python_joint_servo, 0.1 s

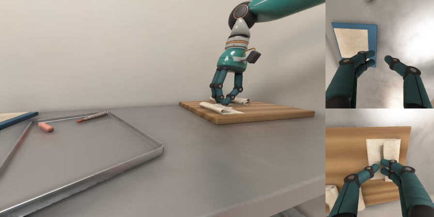R joints 124 92 -99 102 112 -76 -54, 504 -335 900, 1 14 -99, 7 99 14, 2, tips 0 -10 145, 12 9 146, -12 9 146. L joints 116 92 -79 113 97 -81 48, 507 308 935, 19 0 -98, -98 1 -19, 21, tips 0 20 145, 12 -19 146, -12 -18 147. Torso joints 380. Base. Head -18 12. Camera 184 -29 957, 93 -30 -21, -31 -95 0
right.servo_j([2.171, 1.607, -1.724, 1.777, 1.951, -1.318, -0.942])
right.gripper.move(0.002)
right.move_thumb(0.000, -0.010, 0.145)
right.move_index(0.012, 0.009, 0.146)
right.move_middle(-0.012, 0.009, 0.146)
left.servo_j([2.018, 1.608, -1.377, 1.979, 1.691, -1.416, 0.831])
left.gripper.move(0.021)
left.move_thumb(0.000, 0.020, 0.145)
left.move_index(0.012, -0.019, 0.146)
left.move_middle(-0.012, -0.018, 0.147)
torso.move(0.380)
base.move(0.000, 0.000, 0.000)
head.move(-0.313, 0.209)

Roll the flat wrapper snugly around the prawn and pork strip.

right.servo_j([2.158, 1.613, -1.722, 1.774, 1.966, -1.299, -0.957])
right.gripper.move(0.003)
right.move_thumb(0.000, -0.011, 0.145)
right.move_index(0.012, 0.010, 0.146)
right.move_middle(-0.012, 0.010, 0.146)
left.gripper.move(0.022)
left.move_middle(-0.012, -0.018, 0.146)
